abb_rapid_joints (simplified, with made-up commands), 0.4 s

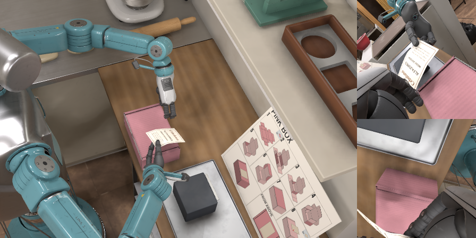R joints 57 82 -70 123 -62 34 -33, 421 -202 1076, 54 84 0, -24 15 -96, 0, tips 15 34 124, 21 44 123, 4 49 125. L joints 84 0 -72 52 99 -73 -52, 519 -79 1064, 0 0 -100, 15 99 0, 37, tips 15 -21 124, 21 -73 125, 4 -73 125. Torso joints 377. Base. Camera 58 -854 2353, 31 46 -83, 87 -49 6
T_ROB_R: MoveAbsJ [56.6,81.9,-69.7,123.4,-61.9,34.3,-33.1], v10, fine, tool0;
T_ROB_R: g_MoveTo 0.0;
T_ROB_R: Set_thumb [14.9,34.2,124.4];
T_ROB_R: Set_index [20.7,44.2,123.5];
T_ROB_R: Set_middle [3.8,48.8,124.7];
T_ROB_L: MoveAbsJ [84.3,0.1,-72.1,52.0,99.0,-73.5,-51.7], v10, fine, tool0;
T_ROB_L: g_MoveTo 37.4;
T_ROB_L: Set_thumb [15.3,-20.7,124.2];
T_ROB_L: Set_index [21.4,-73.3,125.1];
T_ROB_L: Set_middle [4.1,-73.0,125.2];
Set_torso [377.2];
Set_base [0.0,0.0,0.0];

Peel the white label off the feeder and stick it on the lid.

T_ROB_R: MoveAbsJ [56.3,81.4,-69.9,123.4,-61.6,33.6,-32.0], v10, fine, tool0;
T_ROB_R: Set_thumb [16.0,41.2,122.6];
T_ROB_R: Set_index [20.0,39.5,121.6];
T_ROB_R: Set_middle [3.8,47.4,124.3];
T_ROB_L: MoveAbsJ [84.3,0.1,-72.0,51.9,99.1,-73.5,-51.7], v10, fine, tool0;
T_ROB_L: g_MoveTo 37.3;
T_ROB_L: Set_thumb [15.6,-20.1,124.1];
T_ROB_L: Set_middle [4.1,-72.7,124.9];
Set_base [0.2,0.0,0.0];
